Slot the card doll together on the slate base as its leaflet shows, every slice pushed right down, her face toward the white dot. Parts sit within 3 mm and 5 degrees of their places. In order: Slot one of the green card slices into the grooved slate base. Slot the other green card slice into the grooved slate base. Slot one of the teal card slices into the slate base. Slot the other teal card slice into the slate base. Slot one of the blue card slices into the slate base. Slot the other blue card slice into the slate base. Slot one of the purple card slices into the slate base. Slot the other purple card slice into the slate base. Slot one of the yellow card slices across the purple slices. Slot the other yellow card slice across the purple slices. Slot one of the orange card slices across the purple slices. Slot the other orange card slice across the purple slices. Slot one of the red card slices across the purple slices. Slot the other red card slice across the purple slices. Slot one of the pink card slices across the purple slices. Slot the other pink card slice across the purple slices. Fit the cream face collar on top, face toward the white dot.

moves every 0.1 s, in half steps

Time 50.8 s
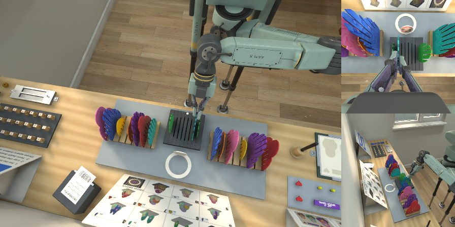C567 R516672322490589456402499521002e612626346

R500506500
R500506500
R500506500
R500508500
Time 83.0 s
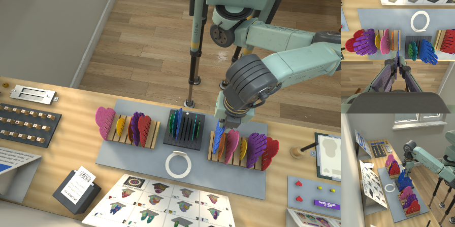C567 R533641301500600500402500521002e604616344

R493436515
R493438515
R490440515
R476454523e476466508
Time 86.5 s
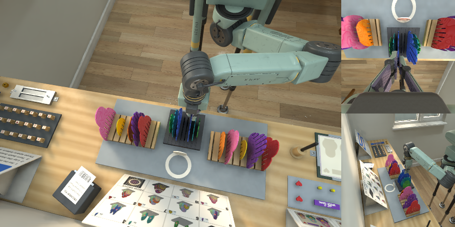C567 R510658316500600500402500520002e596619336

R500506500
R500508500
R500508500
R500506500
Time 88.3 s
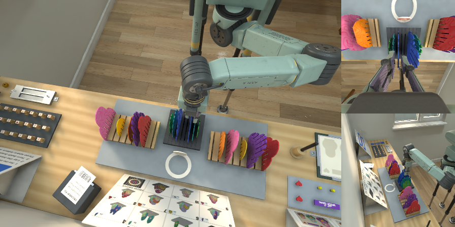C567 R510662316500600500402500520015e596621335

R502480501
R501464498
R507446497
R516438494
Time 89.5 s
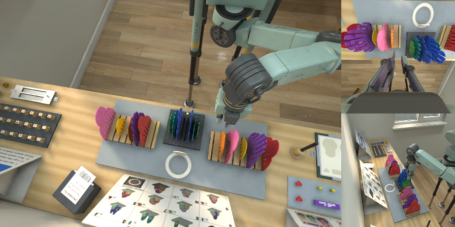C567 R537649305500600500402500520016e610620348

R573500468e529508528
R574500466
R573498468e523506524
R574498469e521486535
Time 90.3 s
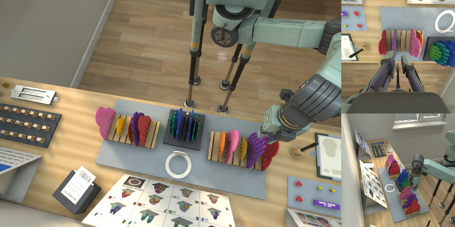C567 R564649293499600500402499520016e619621358

R519500493
R507500497
hold
hold
hold
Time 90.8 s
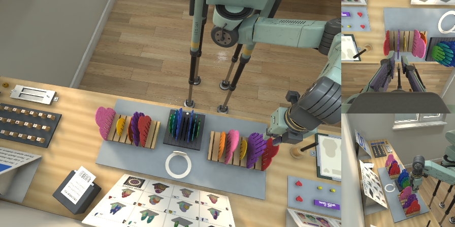C567 R568649292500600500402500520016e619621358

R500506500500500500496
R500514500
R500522500
R498526499
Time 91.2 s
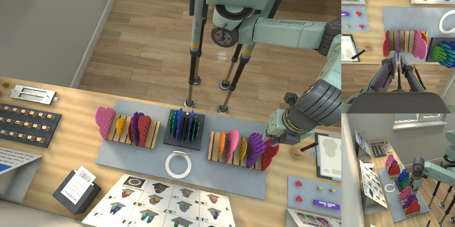C567 R568652292500600500402500520012e620623358

R498530499
R498530499
R500524500
R500516500
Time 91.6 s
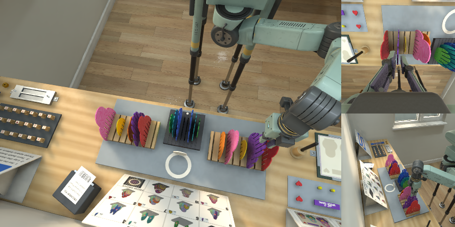C567 R568657291500600500402500520012e621626358

hold
R500502500
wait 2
R500500500501500498488
hold
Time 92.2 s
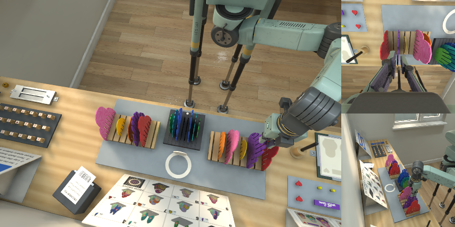C567 R568658291500600500402500520012e621626358

hold
hold
hold
hold
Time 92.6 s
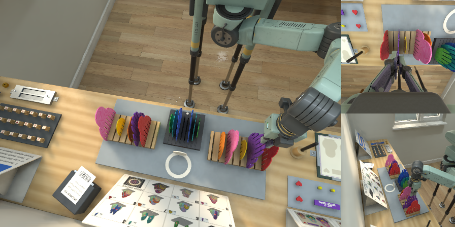C567 R568658291500600500402500520003e621626358

hold
hold
R502484501
R501470506
R502456515
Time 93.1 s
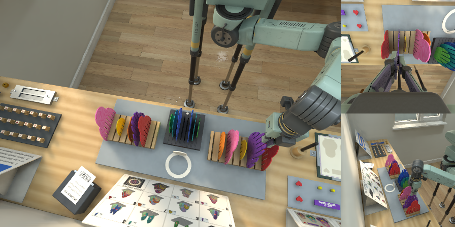C567 R568656292500600500402500520002e621624358

R503454528
R508464543
R513478558500500500500
R513488565e526496552
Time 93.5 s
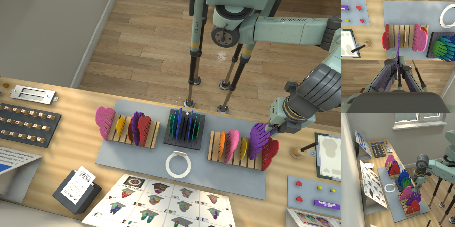C567 R569648298501600500402501520002e623622364

R512490567e525496554
R510490566
R510490566
R512490567e519494555
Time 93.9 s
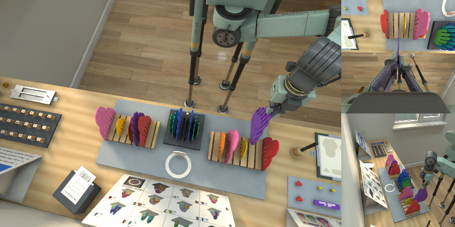C567 R572646312501600499402501520002e628621374

R510488566e513474570
R501490565e508472566
R488492564e507484549
R472494556e502490527
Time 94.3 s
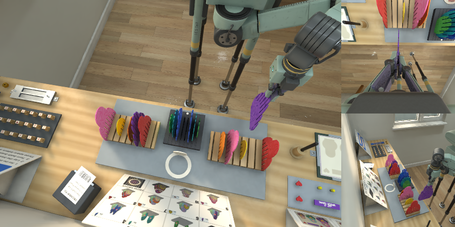C567 R572644327501600499402501520002e630617387

R458494547e497496501
R446496539e496502476
R441500533e493504462
R440502528e488500459
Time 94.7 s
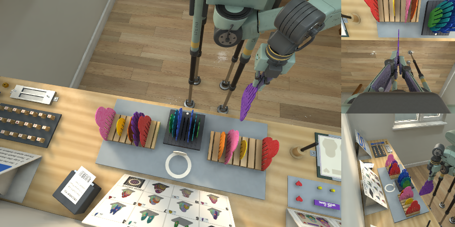C567 R562643336501600500402501520002e629617385

R437502529e486500455
R438498527e483498452
R437500529e479496451
R440500528e478492453
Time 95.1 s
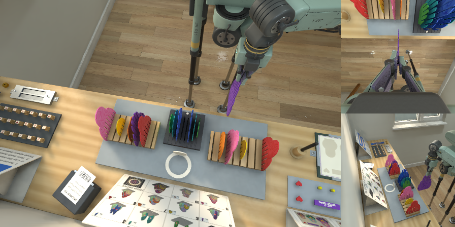C567 R551643341501600500402501520002e626616375

R438500527e473484457
R439500525e470482457
R436500526e463486450
R435500525e461480454
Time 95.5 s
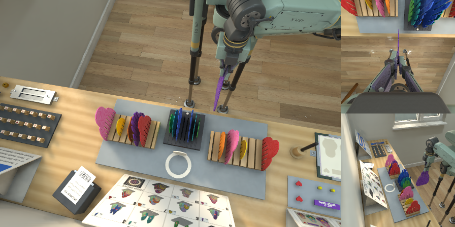C567 R536643347501600500402501520002e619612366

R437500521e459468467
R435500520e456468465
R435502516e449488446
R435502513e440506426
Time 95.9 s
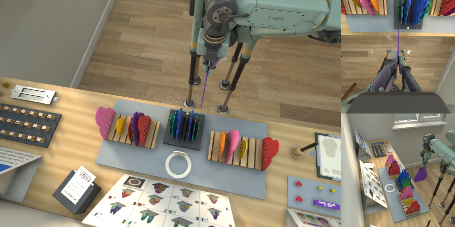C567 R523643351501600500402501520002e609607357

R436500507e440502434
R449502484e451504447
R463506458e459522448
R477510440e474534455
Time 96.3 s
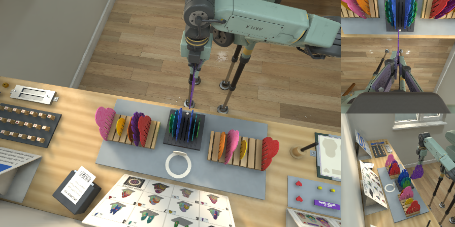C567 R513644348501600500402501520002e599609345

R484512433
R488512433
R488512433
R487512435
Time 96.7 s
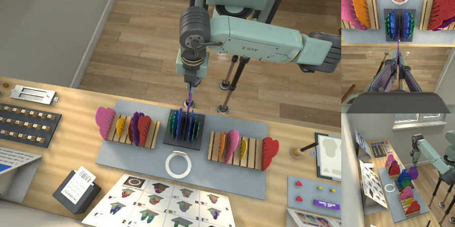C567 R509647335501600501402500520002e595614339

R489512436
R489514436
R489518439e487508487
R492516450
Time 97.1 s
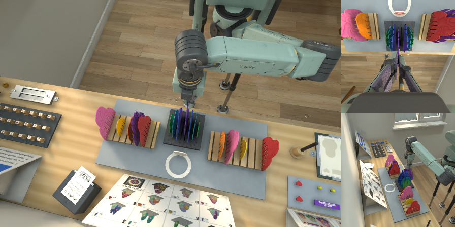C567 R507650322501600501402500520002e592616335

R495512466
R496508483
R499504494
hold
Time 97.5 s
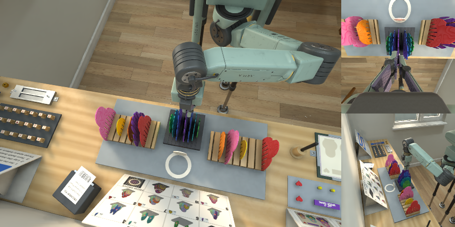C567 R506652317500600500402500520002e591617334

hold
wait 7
R500502500
hold
R501504503
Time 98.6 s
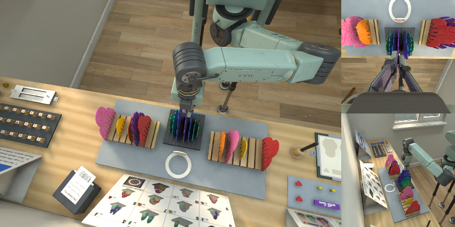C567 R506652317500600500402500520002e591617334

R501506503498500499500
R501506503
R500506500
R500506500
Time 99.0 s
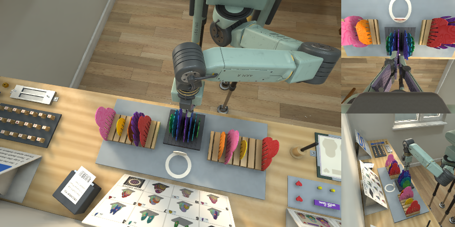C567 R506653318501600499402501520002e591618334

R500506500
R500506500
R500506500
R500508500
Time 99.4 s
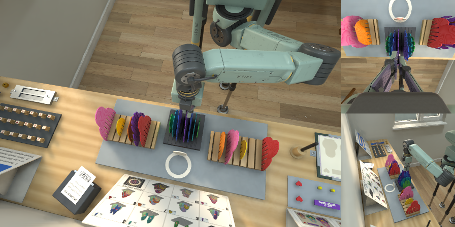C567 R506654318501600499402501520002e591618334

R500508500
R500506500
R501506498
R501506498
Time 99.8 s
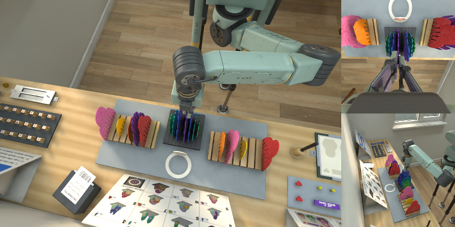C567 R506656317501600500402501520002e591619334

R500506500
R500506500
hold
hold
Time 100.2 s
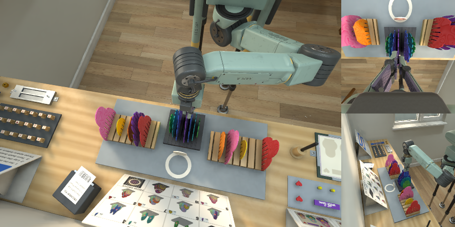C567 R506656317501600500402501520002e591619333

hold
hold
R500502500500500500514
R500500500500500500505
hold
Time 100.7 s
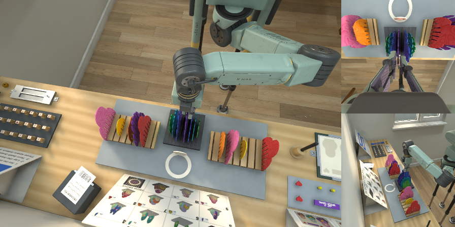C567 R506656317501600500402501520011e591619333

R499494502
R500484500
R497470501
R484462499
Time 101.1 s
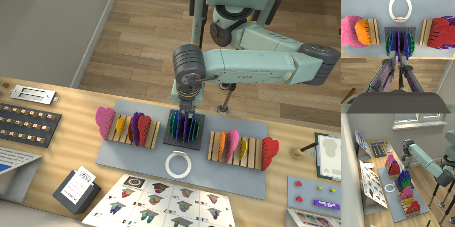C567 R506653318501600500402501520011e591618334

R468462498
R452478498
R441494496
R436502497
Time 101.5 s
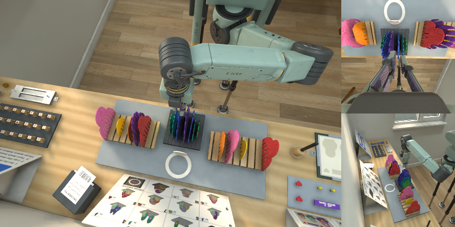C567 R498648317501600500402501520011e582614331

R431502496
R431502496
R434504496e443490490
R434504496e442490491
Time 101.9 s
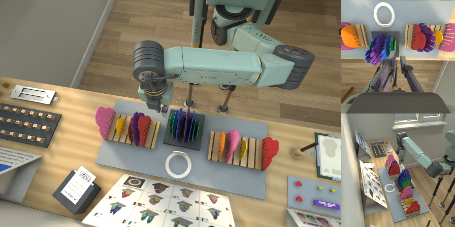C567 R484649316501600500402501520011e569612328

R434504496e440494490
R432504495e439498492
R432504495
R431502496
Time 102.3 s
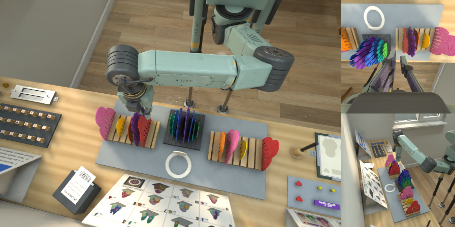C567 R472649315501600500402501520011e556611326

R436502497
R452502498
R465502499
R482502498
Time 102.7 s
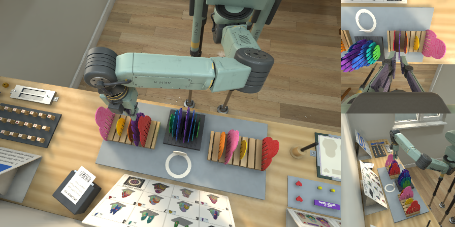C567 R459650315501600500402501520011e545612326

hold
hold
hold
hold
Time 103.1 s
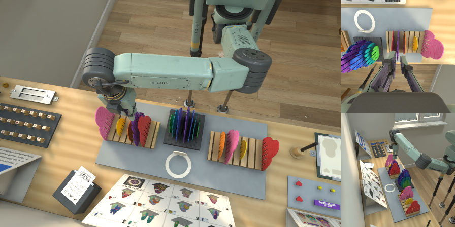C567 R458650314501600500402501520011e544612326

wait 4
R500504500
R503510499
R503518499501500503500
R503524499
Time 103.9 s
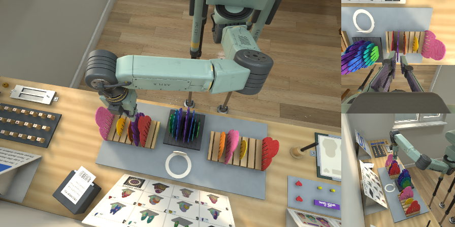C567 R459652314500600500402500520011e545613325

R501526498
R501524498
R500520500
R500514500
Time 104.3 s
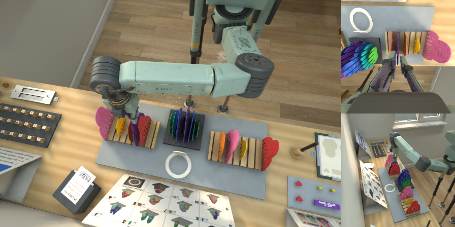C567 R459657314500600500402500520011e547615324

R500508500
hold
hold
hold
R500500500500500500489
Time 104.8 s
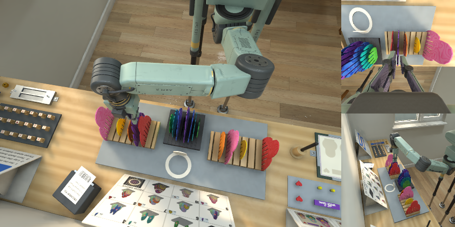C567 R459658314500600500402500520011e547616324

hold
hold
hold
hold
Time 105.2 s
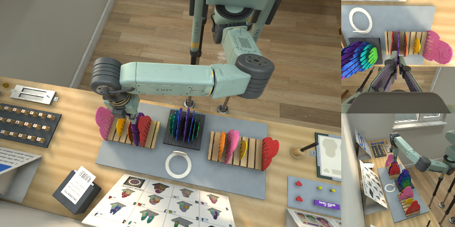C567 R459658314500600500402500520003e547616324

hold
hold
hold
R499484502
R500468504
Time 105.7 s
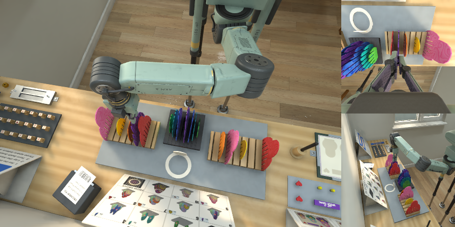C567 R459656314500600500402500520002e547615324

R504454517
R508454529
R512464545e503494502
R513478558e505506496
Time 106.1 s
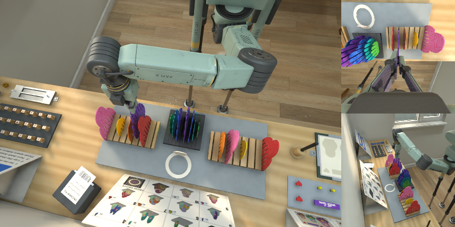C567 R460648321499600500402499520002e547612326

R513486565
R514488568
R515486566
R515486566
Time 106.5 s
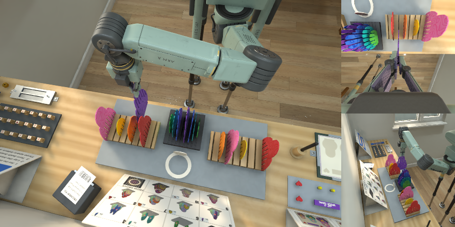C567 R463645335499600499402499520002e549611326

R514486564
R516486565e499498502
R523488560e500512493
R535492558e510510495
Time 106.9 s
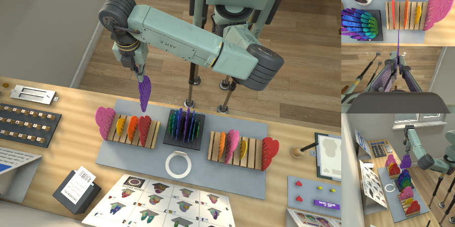C567 R467642348499600499402499520002e550610327

R548494544e529502499
R558494532
R564498522
R565502517
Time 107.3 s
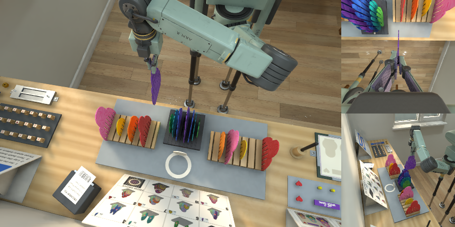C567 R479642355499600500402499520002e558611327

R569502515
R568500512
R568500508e566502516
R567500502e567502517
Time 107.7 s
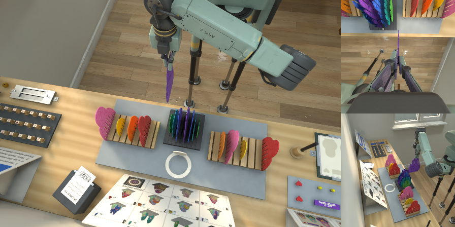C567 R493642357499600500402499520002e571613328

R570498495e567514514
R567498488
R562502480
R555504473e559516519
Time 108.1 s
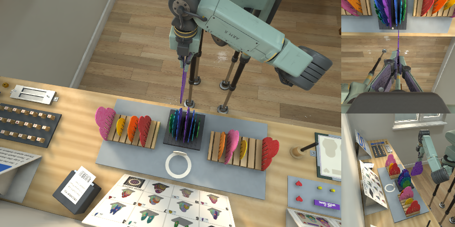C567 R506642354499600500402499520002e584618330

R531506456e546500525
R506506442e521500511
R490508434e502502501
R486508432e498498499
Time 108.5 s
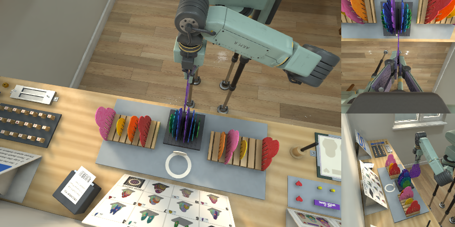C567 R508643343500600501402500520002e590619333

R486510432e493504496
R485510434e490506494
R484510433e493490503
R484508433e494480506
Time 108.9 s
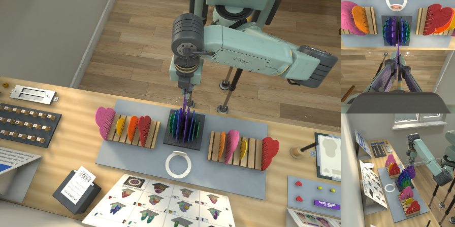C567 R505645329500600501402500520002e589619332

R485510434e489492498
R485514438
R489522458
R496524481
